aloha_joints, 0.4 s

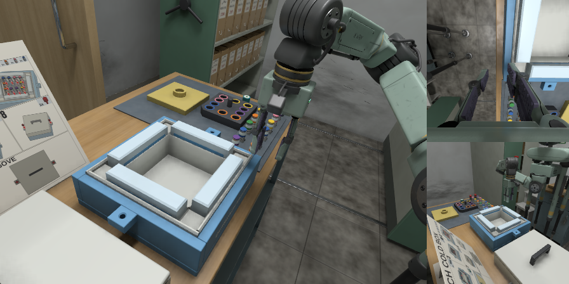R joints 68 106 -62 127 -59 101 -24, 549 4 957, -1 1 -100, 100 0 -1, 38. Torso joints 580. Base. Camera 488 452 1260, 31 -75 -58, -87 -47 13
[1.186, 1.846, -1.074, 2.216, -1.031, 1.770, -0.414, 0.31, 0.580, 0.000, 0.000, 0.000]

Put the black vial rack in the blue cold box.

[1.311, 1.859, -1.220, 2.000, -1.155, 1.752, -0.794, 0.31, 0.580, 0.000, 0.000, 0.000]
